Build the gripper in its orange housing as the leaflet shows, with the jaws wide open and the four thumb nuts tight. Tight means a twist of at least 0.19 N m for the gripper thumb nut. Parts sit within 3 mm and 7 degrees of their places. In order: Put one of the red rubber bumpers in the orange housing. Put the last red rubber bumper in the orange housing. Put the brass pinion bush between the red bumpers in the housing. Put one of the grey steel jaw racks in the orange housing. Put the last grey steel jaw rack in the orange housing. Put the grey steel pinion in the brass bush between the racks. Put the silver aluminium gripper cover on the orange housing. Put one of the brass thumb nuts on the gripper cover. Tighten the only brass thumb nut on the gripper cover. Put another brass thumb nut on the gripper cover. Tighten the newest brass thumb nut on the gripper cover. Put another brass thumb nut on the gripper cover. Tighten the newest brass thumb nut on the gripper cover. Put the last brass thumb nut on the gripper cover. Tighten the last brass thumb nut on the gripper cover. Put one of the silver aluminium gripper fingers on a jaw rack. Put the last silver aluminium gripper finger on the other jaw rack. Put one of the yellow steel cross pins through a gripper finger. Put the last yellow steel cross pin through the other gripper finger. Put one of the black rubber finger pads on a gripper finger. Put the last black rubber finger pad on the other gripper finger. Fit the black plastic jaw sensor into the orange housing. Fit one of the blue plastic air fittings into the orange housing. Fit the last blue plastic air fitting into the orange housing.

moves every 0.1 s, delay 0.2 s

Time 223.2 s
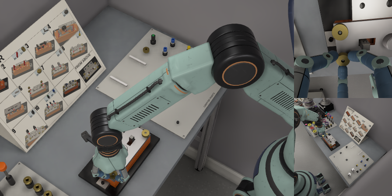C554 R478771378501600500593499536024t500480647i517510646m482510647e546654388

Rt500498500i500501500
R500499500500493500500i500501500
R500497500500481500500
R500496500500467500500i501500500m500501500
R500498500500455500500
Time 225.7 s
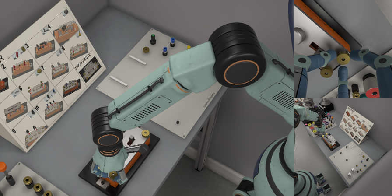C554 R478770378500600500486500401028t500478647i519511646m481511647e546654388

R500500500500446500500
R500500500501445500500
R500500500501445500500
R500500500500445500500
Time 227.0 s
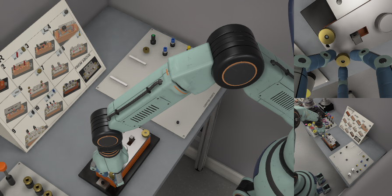C554 R478771378501600500600499495028t500478647i519511646m481511647e545654387

Rt500500499m500500499
Rt500505497i495497497m505497497
Rt500509496i491494495m509495495
R500500500500502500500t500511495i489493494m512493494
R500500500500513500500
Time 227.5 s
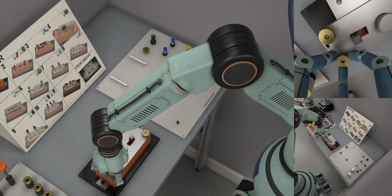C554 R478771378501600500600499494021t500482647i516509647m483510646e545654387

R500500500500526500500t500510496
R500499500500539500500i489494495
R500499500500549500500m509492495
R501500500500555500500
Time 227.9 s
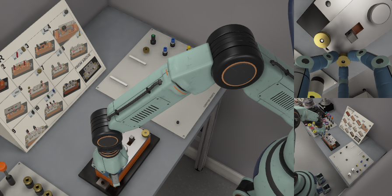C554 R478771378500600500591500459020t500483647i516508646m485510646e545654387

R501500500500555500500
R500500500500556500500
R500500500500555500500
R500499500499556500500i488495494
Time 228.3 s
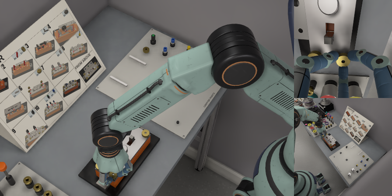C554 R478771378500600500532500405020t500483647i516508646m485510646e545654387

R500499500499556500500
R500500500500556500500
R500500500500555500500
R500499500500554500500
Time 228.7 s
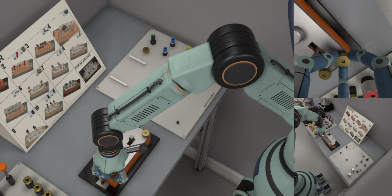C554 R478771378500600500451500413020t500483647i516509646m485510646e546654387

R499499500500555500500
R499500500500556500500
R500499500499556500500
R500499500499555500500
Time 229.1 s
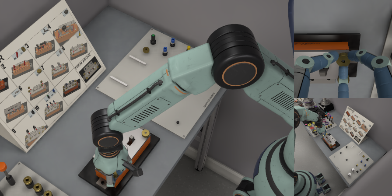C554 R478771378500600501406501467020t500483647i516509646m485510646e546654387

R499500501500555500500
R499499501500556500500i488496494m508491495
R500499501500555501500
R500500501500556500500
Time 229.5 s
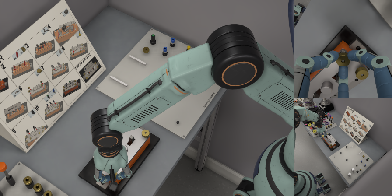C554 R478771378501600500412501547019t500483647i516508646m485509646e545654387

R500499501500556500500
R500499501500555500500
R500499501500554500500
R500499501500556500500i489495495m509493495
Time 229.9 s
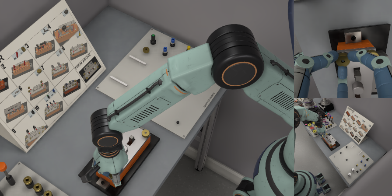C554 R478771378500600500486500599020t500482647i515509646m484508646e545654387

R500499501500556500500
R500499501500556500500
R500499500500553500500
R500499500500545500500
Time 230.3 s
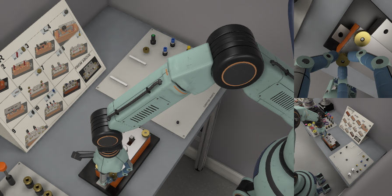C554 R478771378501600500564500577020t500482647i515509646m484508646e545655388

R500499500500533500500
R500499500500518500500
R500499500500506500500
hold
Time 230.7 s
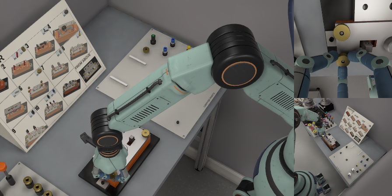C554 R478771378500600500593500536020t500483647i515509646m484509646e545654388

hold
Rt500510495i490494495m510494495
hold
hold
R501498500
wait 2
Rt500508497i492495496m508495497
Rt500503499i497498499m503498499
Rt500499500i501501500m499500500
Rt500497500i503502500m497502500
hold
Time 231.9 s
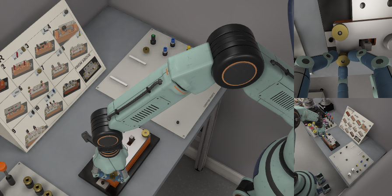C554 R478771378500600500594500535022t500481647i516510647m483510647e546654388

hold
Rt500498500m500500499
Rm501500500
R500500500500498500500
R500498500500487500500m500500501
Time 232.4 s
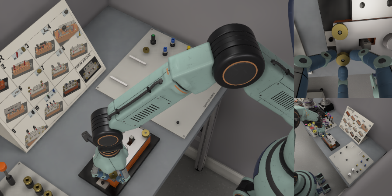C554 R478771378500600500593500535027t500478647i519511647m481511646e546654388

R500496500501473500500
R500497500501458500500
R500498500500448500500
R500499500500443500500
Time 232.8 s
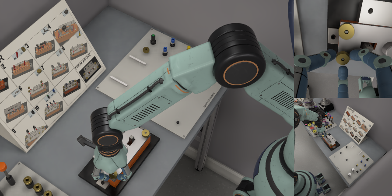C554 R478770378500600501574499568028t500478647i519511647m481511647e546654387

R500500501500442500500
R500500500500443500500
R500500500500442500500
R500500500500442500500
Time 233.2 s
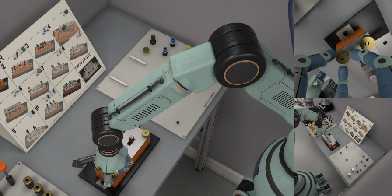C554 R478770378500600500497500600028t500478647i519511647m481511647e546654387

R500500500500442500500
R500500500500442500500
R500500500500442500500
R500500500500442500500
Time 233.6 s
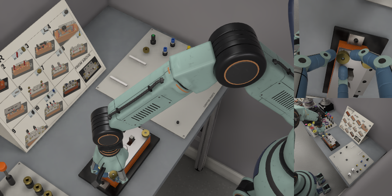C554 R478769378500600500421500562028t500478647i519511647m481511647e546653388

R500500500501442500500
R500500500501443500500
R500500500500443500500
R500500500500443499500
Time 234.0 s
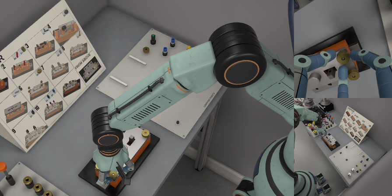C554 R478770378500600500402500479028t500478647i519511647m481511647e546653387

R500500500500442500500
R500500500500442500500
R500500500500445500500
R500503500500453500500
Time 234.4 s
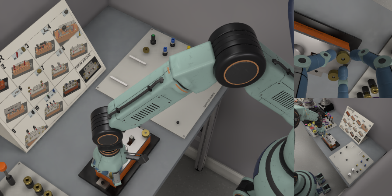C554 R478769378500600500452500412028t500478647i519511647m481511647e546654388

R500505500500465500500
R500503500501480500500
hold
R500500500
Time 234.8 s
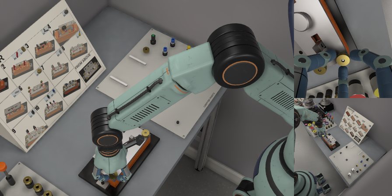C554 R478771378501600500504500400028t500478647i519511647m481511647e546654387

hold
hold
hold
R500501500
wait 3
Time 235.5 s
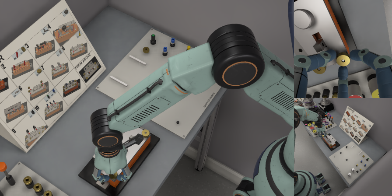C554 R478771378501600500504500400028t500478647i519511647m481511647e546654387

Rt500506500i496497500m505497500
hold
Rt500506500i495497500m506497500
Rt500506497i494496497m507496496
Rt500516491i481489488m520488487
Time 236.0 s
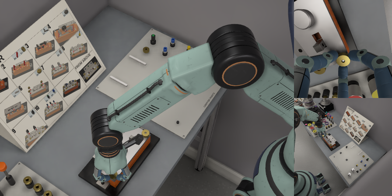C554 R478771378501600500504500400021t500482648i516510648m484510648e546654387

Rt500525485i470483478m530482477
R500500500500506500500t500525485i470483477m531482476
R500500500500518500500t500519490i476487485m524485484
R500499500499533500500
R500499500499546500500
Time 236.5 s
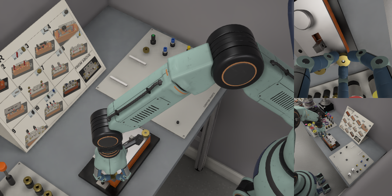C554 R478771378501600500501500400018t500484646i515509646m485509646e545654387

R500499500500553500500t500520489i475486483m526485482
R500499500500555500500t500523487i472484480m528483479
R500499500500555500500t500525485i469483477m531481476
R500499500500554500500t500526484i468482475m532481474
